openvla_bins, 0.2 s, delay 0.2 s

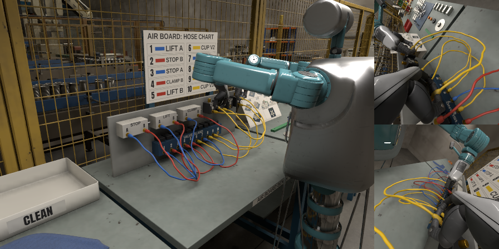R 286 -127 1415, -1 95 31, -71 21 -67, 1, tips 18 36 106, 19 58 107, 7 45 63. L 139 -71 1266, -40 89 20, -52 -4 -85, 1, tips 18 -36 105, 19 -59 107, 7 -45 63. Base. Camera 541, 0 -95 -30

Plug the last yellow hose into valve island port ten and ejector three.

128 131 131 128 128 128 0 128 128 128 128 128 128 128 128 128 129 162 140 128 128 128 0 128 128 128 128 128 128 128 128 128 128 128 128
